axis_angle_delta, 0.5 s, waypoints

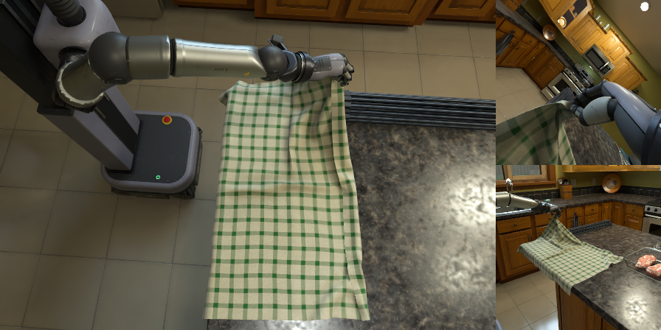R 700 -108 1076, 49 15 -86, 85 13 51, 0, tips 15 41 100, 18 50 106, 5 45 104, -10 42 102. Camera 519 -581 1767, -2 32 -95, 100 7 0

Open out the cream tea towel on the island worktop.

position: 7.7 6.2 -6.8; rotation: -0.01 -0.73 0.69 13.1; thumb: 0.3 2.7 -1.8; index: -0.2 -2.5 -1.3; middle: -0.1 -1.0 -0.5; ring: 0.0 0.1 0.0
